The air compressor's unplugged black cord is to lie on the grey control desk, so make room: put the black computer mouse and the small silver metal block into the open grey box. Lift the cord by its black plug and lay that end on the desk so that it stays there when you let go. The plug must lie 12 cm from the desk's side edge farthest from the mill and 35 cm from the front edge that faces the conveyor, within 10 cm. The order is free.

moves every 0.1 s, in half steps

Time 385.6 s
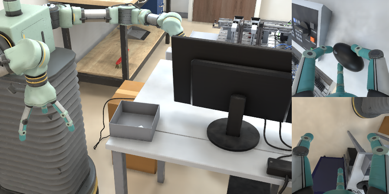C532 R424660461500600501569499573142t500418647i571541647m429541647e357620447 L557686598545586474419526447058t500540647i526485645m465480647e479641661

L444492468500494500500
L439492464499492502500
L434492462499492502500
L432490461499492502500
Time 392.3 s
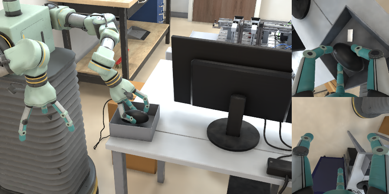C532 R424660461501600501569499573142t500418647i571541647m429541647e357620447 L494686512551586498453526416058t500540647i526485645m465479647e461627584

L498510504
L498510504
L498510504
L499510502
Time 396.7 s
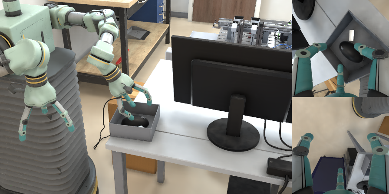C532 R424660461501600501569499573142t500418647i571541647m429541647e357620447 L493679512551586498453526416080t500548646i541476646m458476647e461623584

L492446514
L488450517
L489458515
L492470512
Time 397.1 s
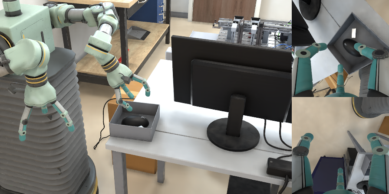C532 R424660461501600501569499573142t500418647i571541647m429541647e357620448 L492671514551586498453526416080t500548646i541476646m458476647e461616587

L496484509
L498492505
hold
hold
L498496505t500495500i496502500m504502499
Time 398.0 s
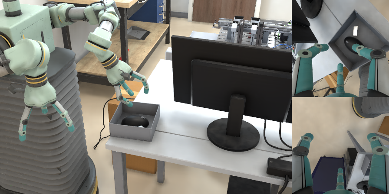C532 R424660461501600501569499573142t500418647i571541647m429541647e357620448 L491670517551586498454525415069t500543646i536479646m463479646e462614589

L498494534495492502500t500498500i497502500m503502500
L499496541495490502500t500500501i502499501m499499501
L500494548495490502500
L499492556495488502500i503498500
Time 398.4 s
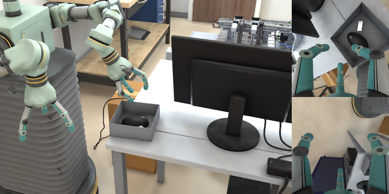C532 R424660461501600501569499573142t500418647i571541647m429541647e357620448 L491669524550586498459522411067t500541647i536479647m464479647e466614595

L499492565492486503500t500501500
L498492572492484503500
L500492577491482505500
L500492583491482505500
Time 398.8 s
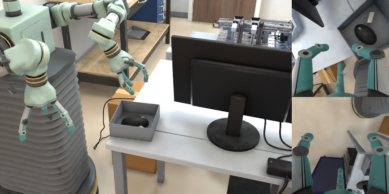C532 R424660461501600501569499573142t500418647i571541647m429541647e357620448 L491668536549587498467516407068t500542647i536479646m464479647e471613606

L498492591491480505500e529504581
L498492598489478506500
L497490604489476506500
L499490609489476506500
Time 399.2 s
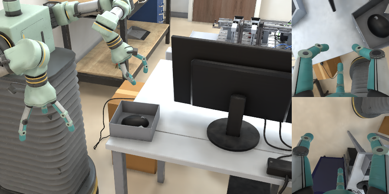C532 R424660461500600501569499573142t500418647i571541647m429541647e357620447 L491667553546589498479509403068t500542647i536479646m464479647e476613622

L498490611489476506500
L497492613489474506500
L497492613488474508500
L499494614488474508500e502520608
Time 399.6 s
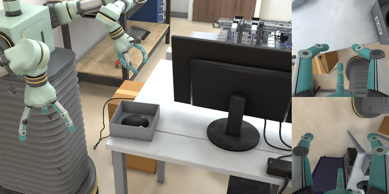C532 R424660461501600501569499573142t500418647i571541647m429541647e357620447 L491666573543590498494501400068t500542647i536479646m464479647e478613641

L502494613487474505500
L502498613489472506500
L503500611489472506500
L505506612490472508500
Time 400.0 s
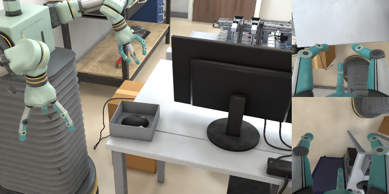C532 R424660461501600501569499573142t500418647i571541647m429541647e357620447 L492666592540591498511493401068t500542647i536479646m464479647e477617660

L507508611488472508500
L509514612488472508500
L509516612490472507500
L509520612490472507500
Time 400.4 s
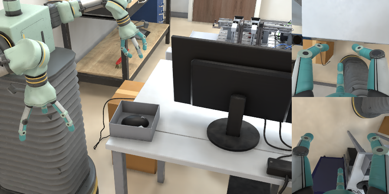C532 R424660461501600501569499573142t500418647i571541647m429541647e357620447 L494669611536593498528487405068t500542647i536479646m464479647e471622680

L507520611490470507500
L508520609490470508500
L508522609490470508500
L511522608490470507500
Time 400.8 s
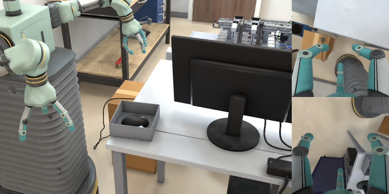C532 R424660461501600501569499573142t500418647i571541647m429541647e357620447 L495673630532595498545483412068t500542647i536479646m464479647e461627697

L510522610490470507500
L511522608490472507500
L511524608490472508500
L510528603490472507500
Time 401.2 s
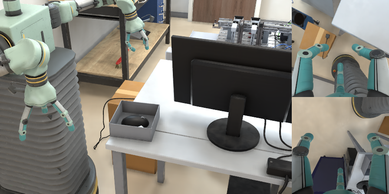C532 R424660461501600501569499573142t500418647i571541647m429541647e357620447 L498677649528596498560480423068t500542647i536479646m464479647e449631710

L508532598490470507500
L507540591491470505500
L506548584490470507500
L505558572492470507500
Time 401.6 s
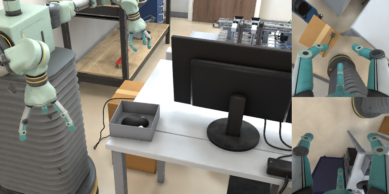C532 R424659461501600501569499573142t500418647i571541647m429541647e357620447 L499685665525597497574479436068t500542647i536479646m464479647e438634718

L503566563493470506500
L503578552493470506500
L503588543494470504500
L501596536493470506500
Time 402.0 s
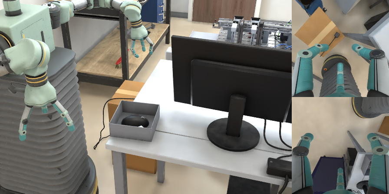C532 R424659461500600501569499573142t500418647i571541647m429541647e357620447 L500699674521598497585480452068t500542647i536479646m464479647e434636721

L500600529494472504500
L501602522494472504500
L503604519494474504500
L504604515496476505500
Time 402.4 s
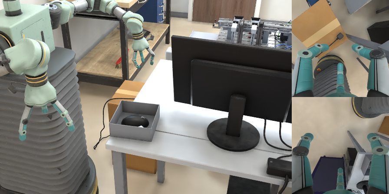C532 R424659461500600501569499573142t500418647i571541647m429541647e357620447 L501718678519598497593481467068t500542647i536479646m464479647e434640720

L503602512497478503500
L504596506497482501500
L506590505497486501500
L509580500497490501500
